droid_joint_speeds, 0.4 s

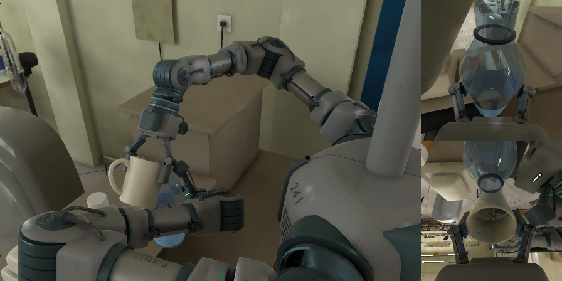R joints 111 30 -91 106 -59 58 -19, 416 55 470, -3 60 -80, -100 -5 0, 78. L joints 95 18 -110 138 14 -102 112, 432 -6 352, 92 -18 -35, -20 -98 -1, 76. Torso joints 455. Base. Camera 0 490 901, 43 -74 -51, -87 -50 -1

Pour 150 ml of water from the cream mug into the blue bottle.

[0.00, 0.00, 0.00, 0.00, 0.00, 0.00, 0.00, 0.29, 0.00, 0.00, 0.00, 0.00, 0.00, 0.00, 0.00, 0.31, 0.000, 0.000, 0.000, 0.000]
